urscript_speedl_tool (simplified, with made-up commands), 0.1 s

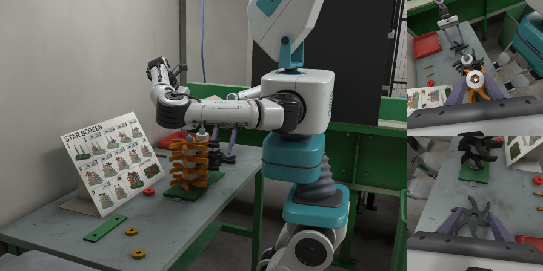R 81 577 1766, -24 82 -52, -90 0 43, 76. L -51 358 1432, 37 82 44, 77 0 -64, 50. Base. Camera 630, 0 27 96, 100 -1 0

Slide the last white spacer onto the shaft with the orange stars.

right: speedl(in_tool([-0.030, 0.001, 0.047, 0.00, 0.00, 0.00]), a=5)
right: rq_move(103)
left: speedl(in_tool([-0.051, -0.001, 0.074, 0.00, 0.00, 0.00]), a=5)
left: rq_move(174)
set_base([0.000, 0.000, 0.00])
